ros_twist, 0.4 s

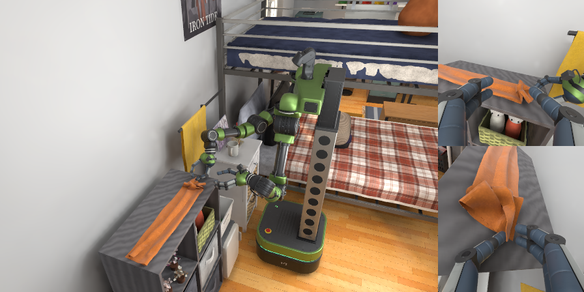R 498 521 963, 36 73 -58, 81 6 59, 12, tips 0 -15 145, 12 15 146, -12 14 147. L 319 611 1065, 97 22 -13, 23 -97 3, 59, tips 0 39 146, 12 -38 147, -12 -38 147. Camera -140 1653 1985, 33 -77 -54, -93 -38 -3

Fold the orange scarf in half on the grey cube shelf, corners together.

right_twist: {linear: {x: 0.013, y: 0.012, z: 0.001}, angular: {x: 0.02, y: -0.03, z: -0.01}}
right_gripper: {position: 0.016}
right_thumb: {thumb_x: 0.000, thumb_y: 0.000, thumb_z: 0.000}
right_index: {index_x: 0.000, index_y: 0.000, index_z: 0.000}
right_middle: {middle_x: 0.000, middle_y: 0.000, middle_z: 0.000}
left_twist: {linear: {x: 0.000, y: 0.000, z: 0.000}, angular: {x: 0.00, y: 0.00, z: 0.00}}
left_gripper: {position: 0.060}
left_thumb: {thumb_x: 0.000, thumb_y: 0.000, thumb_z: 0.000}
left_index: {index_x: 0.000, index_y: 0.000, index_z: 0.000}
left_middle: {middle_x: 0.000, middle_y: 0.000, middle_z: 0.000}
